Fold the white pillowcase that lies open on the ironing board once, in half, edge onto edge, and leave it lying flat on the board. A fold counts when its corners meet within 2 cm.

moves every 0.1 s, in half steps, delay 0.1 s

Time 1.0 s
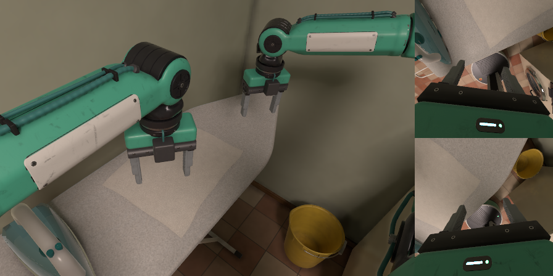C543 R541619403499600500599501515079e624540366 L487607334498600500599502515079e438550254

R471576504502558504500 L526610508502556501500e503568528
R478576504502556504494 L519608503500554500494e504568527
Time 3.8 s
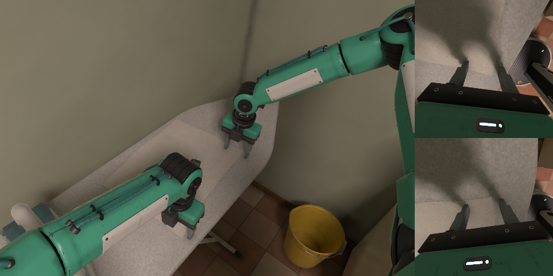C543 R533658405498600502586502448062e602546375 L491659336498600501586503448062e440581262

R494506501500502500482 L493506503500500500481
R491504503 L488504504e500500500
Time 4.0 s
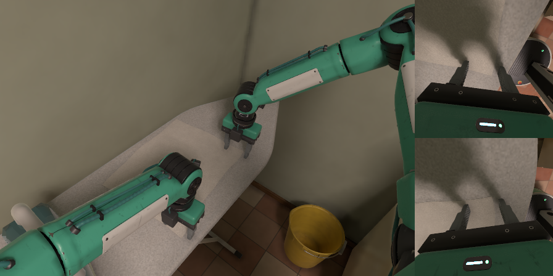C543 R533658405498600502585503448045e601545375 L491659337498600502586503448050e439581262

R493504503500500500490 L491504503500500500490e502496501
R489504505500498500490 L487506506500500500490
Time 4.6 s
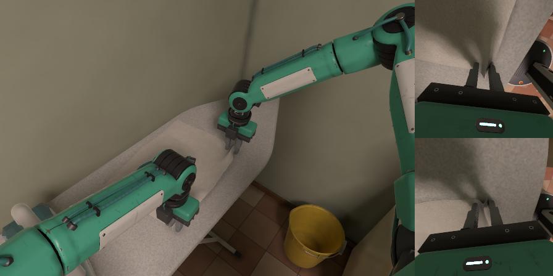C543 R529658407498600501585502448022e598546376 L487659339498600501585503448013e439580262

R486506507500500500490 L484506506500500500494
R492506504500500500495 L488506504500500500495
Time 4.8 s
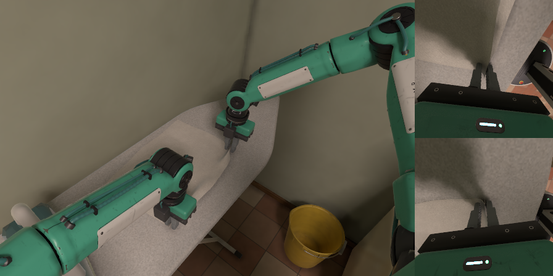C543 R528658408498600501585502448010e596546377 L486659340498600501585502448003e439581262

R497506501500500500495
hold
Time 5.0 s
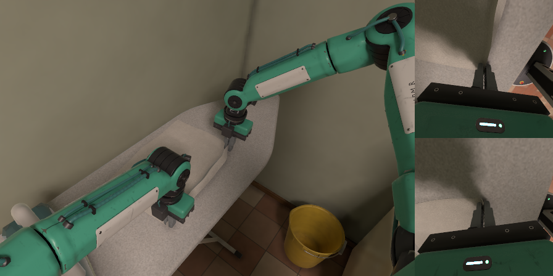C543 R527658409498600501585502448003e596546377 L485659340498600501585502448003e439581262

hold
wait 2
R504474498 L499476497
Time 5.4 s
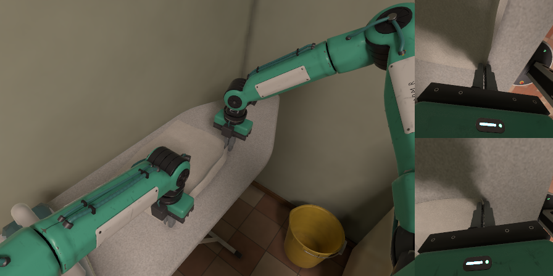C543 R527658409498600501585502448003e595546377 L485659340498600501585502448003e439581262

R509444494 L504444493
R516420487500500500500 L516420487e499452497
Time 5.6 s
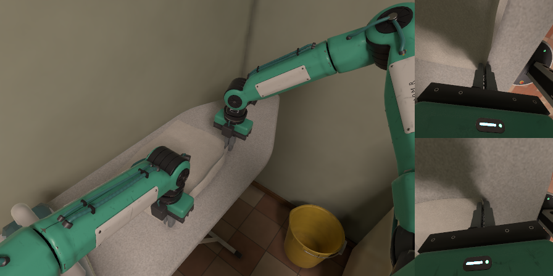C543 R527655409498600501585502448003e599544375 L485656340498600501586502448003e439578261

R526412479 L526412479
R535414473499500497500 L536416476498500499500
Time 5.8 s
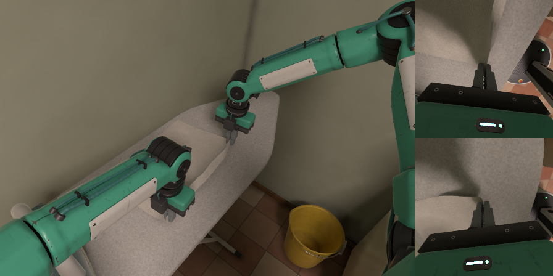C543 R529646408498600501586502448003e605541373 L487647339498600501585502448003e438572260

R541426472498500496500 L542426473498500496500
R543444471 L543442471
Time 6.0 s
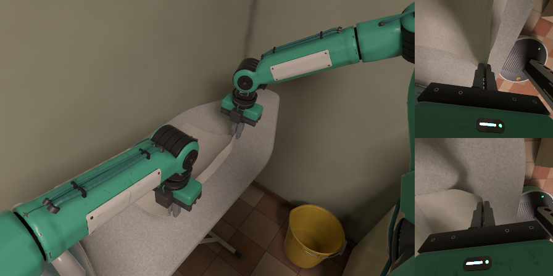C543 R533637405499600501585502448003e612538370 L491638336499600501585501448003e439568260

R538462475 L536462476
R501488498 L499490497e503494502
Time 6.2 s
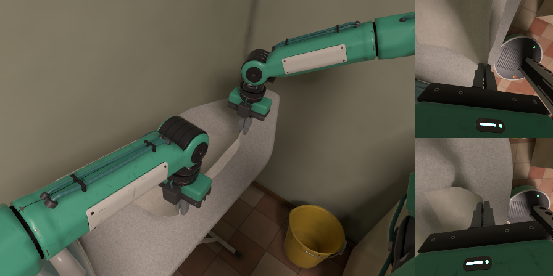C543 R538632402499600501585501448003e618538367 L496632334500600500585501448003e439565260

R460514524 L458516523e499512502
R444538537499500497500 L433538542e499528504
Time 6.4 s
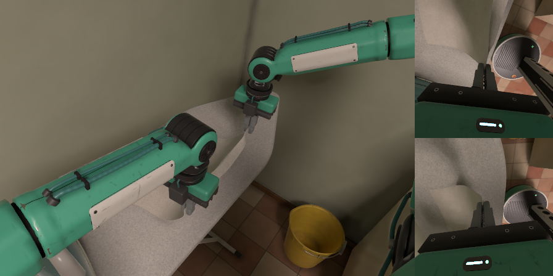C543 R537631403499600501585501448003e612537369 L495632334499600500586501448003e439566260

R447548536 L431550545
R453550534 L443550539
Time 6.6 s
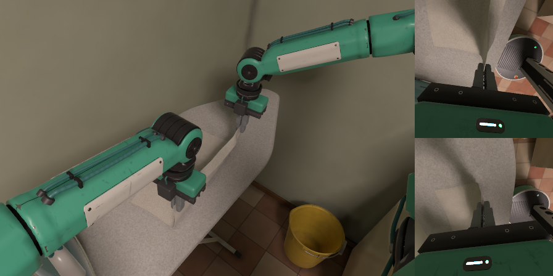C543 R530636407501600500585499448003e604539372 L487637340500600500586500448003e439570260

R458548527 L454548529
R464540522 L462540520
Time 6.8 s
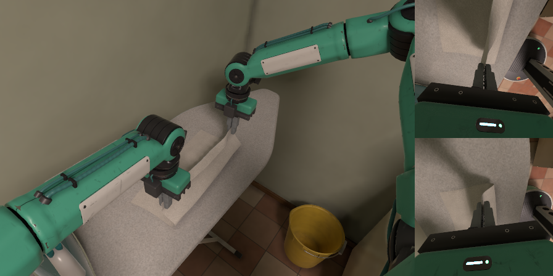C543 R525642411501600500585499448003e597541375 L481643344500600500586500448003e439574261

R470530516 L470530516
R483514508 L483516508
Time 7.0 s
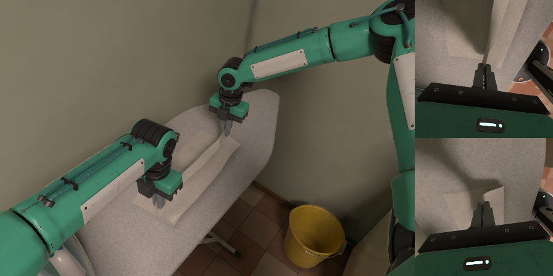C543 R522646413500600500585500448003e592543376 L477647346500600500586500448003e439577262

L496504499500500500500
hold
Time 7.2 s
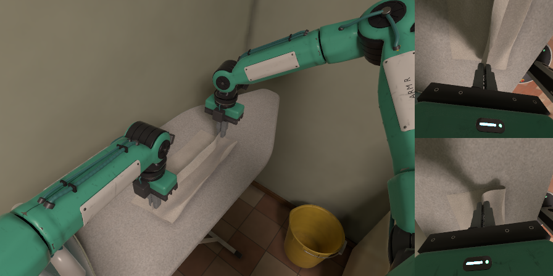C543 R520648414500600500586500448003e591544376 L476649347500600500585500448003e439577262

hold
hold
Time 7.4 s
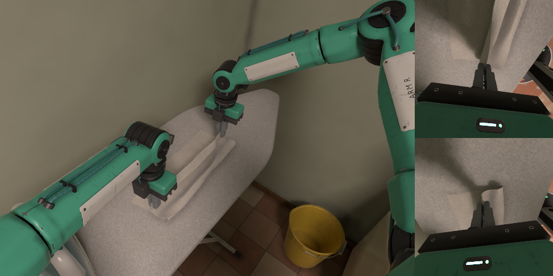C543 R520648414500600500586500448003e591544376 L476649347500600500585500448003e439578262

hold
R488510504 L489510505
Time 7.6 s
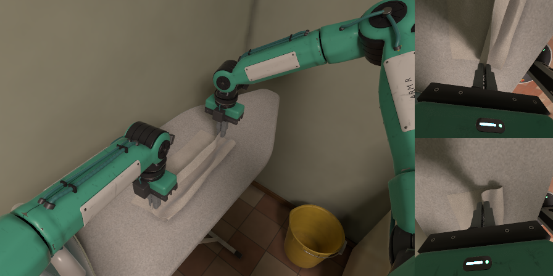C543 R520648414500600500586500448003e591544376 L476649347500600500586500448003e439578262

R477520513 L478520512
R470524516 L471526514e511516509
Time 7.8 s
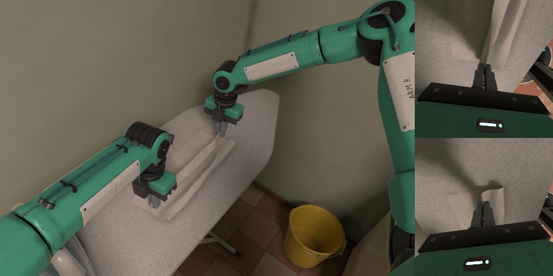C543 R518649415500600500585500448003e587545377 L474650348500600500585500448003e440579262

R473520515 L471522514
R479512510 L479512510
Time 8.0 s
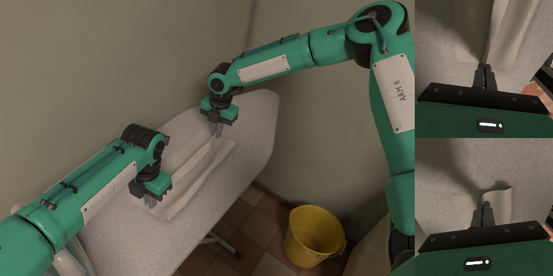C543 R515652417500600500585500448003e583548378 L471653350500600499585500448003e441580263

R487506506 L487506506
L494502501
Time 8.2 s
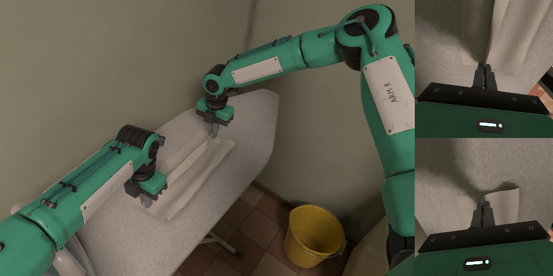C543 R513654418500600500585500448003e581549378 L469655351500600499585500448003e441581263

hold
hold
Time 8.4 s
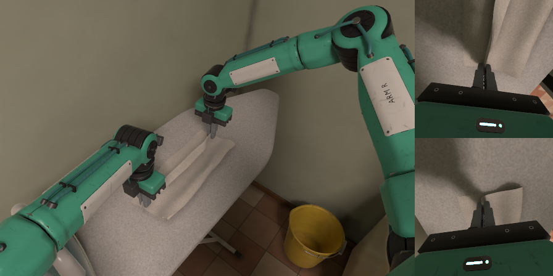C543 R513654419500600500585500448003e581549378 L468655352500600500585500448003e441582263

hold
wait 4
R508496491500500500517 L508498491500500500517
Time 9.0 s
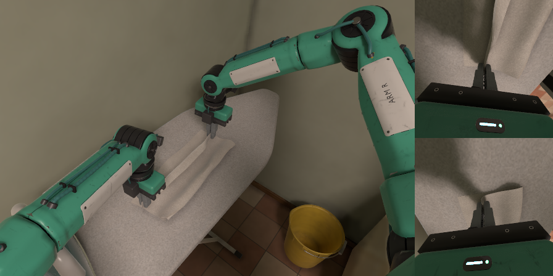C543 R513654419500600500585500448003e581549378 L468655352500600500585500448003e441582263

R516496487500500500522 L515498488500500500522
R515496488 L512496489
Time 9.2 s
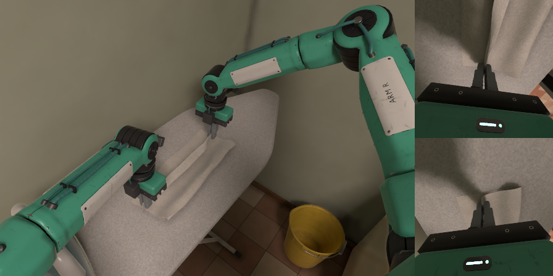C543 R514654418500600500585500448024e583548378 L470655351500600500585500448025e441581263

R507498493500500500504 L507498493500500500503
R494500501 L496502499
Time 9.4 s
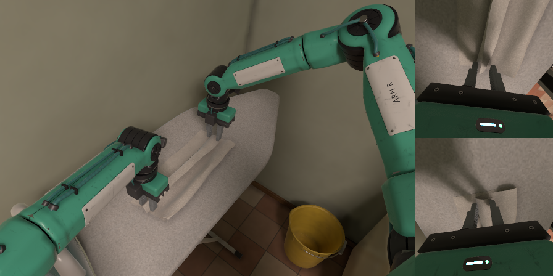C543 R515654417500600500586500448028e584548378 L471655350500600500585500448028e441581263

R486504507500500500504 L484504506500500500504
R478504512 L478504512
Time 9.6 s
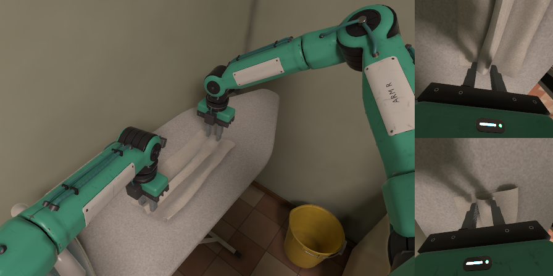C543 R513655418500600500585500448032e582549378 L469655351500600499585500448032e441582263

R474502514501500498504 L474502514503500499504
R471498514 L471500514
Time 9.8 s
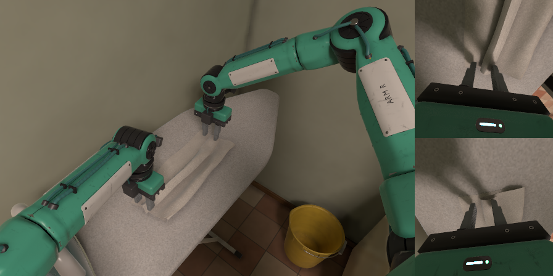C543 R511655420500600500585500448036e579550379 L466656353500600500585500448036e442583264

R468496515502500501506 L468498515500500500506
R471496514 L473496515
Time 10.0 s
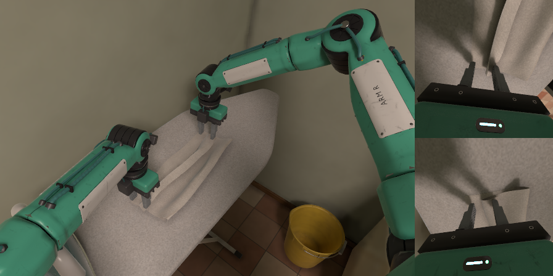C543 R507655422500600500585500448042e575551379 L463656355500600500585500448042e442584264

R478492512500500500513 L477492513500500500513e517500514
R486478507 L486478507
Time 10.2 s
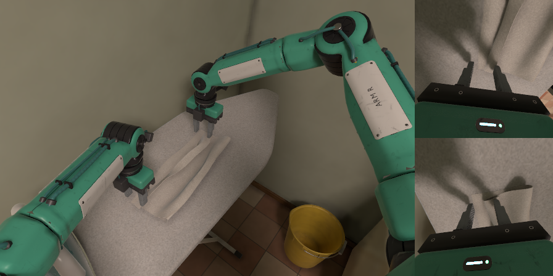C543 R505655423500600500585499448055e573552379 L460656357501600499585499448055e444584265

R492460502502500501520 L493462500502500501520
R507440493 L506442492
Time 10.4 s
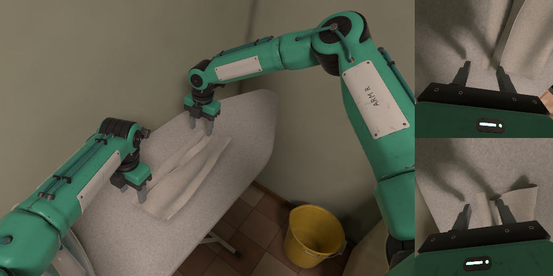C543 R503651424500600500586500448075e573551378 L459652357500600500585499448074e444582265

R520426485500500500520 L520426485502500501520
R534418477e542454485 L536418476e493452493
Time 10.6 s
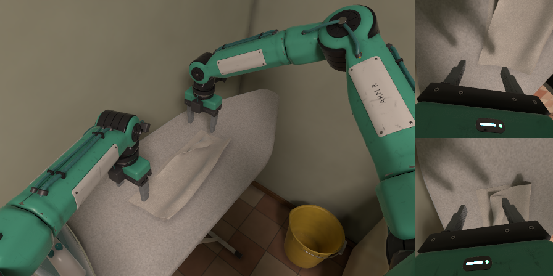C543 R505643423500600500585500448095e577546377 L461644356500600500585500448094e442577264

R547418469500500500516 L547418469500500500515e494448491
R560424461 L558424460e492454487
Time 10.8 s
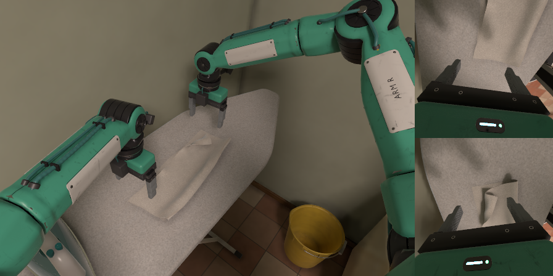C543 R510635420500600500586501448110e584540375 L466636353500600501585500448109e441571262

R566434455 L566436455e493462488
R564452459 L563452460e499470494
